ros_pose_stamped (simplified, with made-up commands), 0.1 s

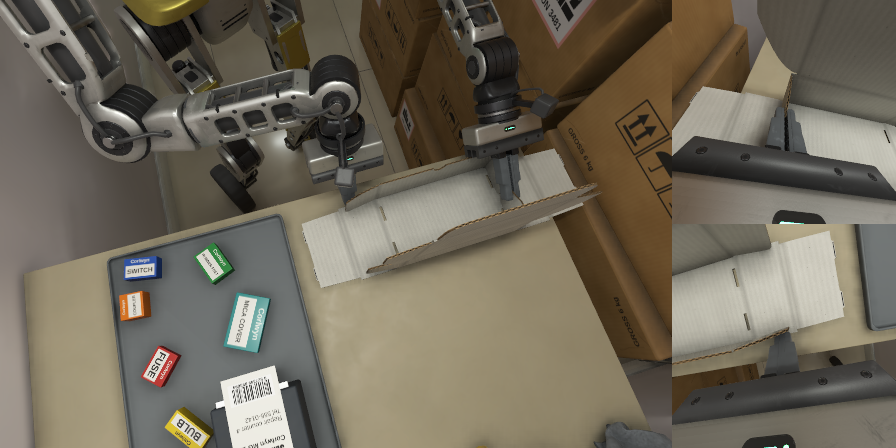R 459 -82 33, 34 -16 -93, -43 -90 0, 0. L 638 121 43, 78 -36 -50, -42 -91 0, 2. Base. Camera 607 -250 642, -20 19 -96, 67 74 1
right_pose: {position: {x: 0.4590, y: -0.0817, z: 0.0325}, orientation: {x: 0.958, y: -0.215, z: 0.185, w: 0.041}}
right_gripper: {position: 0.0000}
left_pose: {position: {x: 0.6378, y: 0.1211, z: 0.0434}, orientation: {x: 0.847, y: -0.186, z: 0.486, w: 0.108}}
left_gripper: {position: 0.0024}
base: {forward: 0.0000, left: 0.0000, turn_left: 0.000}

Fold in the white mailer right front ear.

right_pose: {position: {x: 0.4886, y: -0.0876, z: 0.0338}, orientation: {x: 0.958, y: -0.215, z: 0.186, w: 0.041}}
left_pose: {position: {x: 0.6379, y: 0.1210, z: 0.0423}, orientation: {x: 0.848, y: -0.186, z: 0.485, w: 0.110}}
left_gripper: {position: 0.0000}
base: {forward: -0.0001, left: 0.0000, turn_left: 0.000}
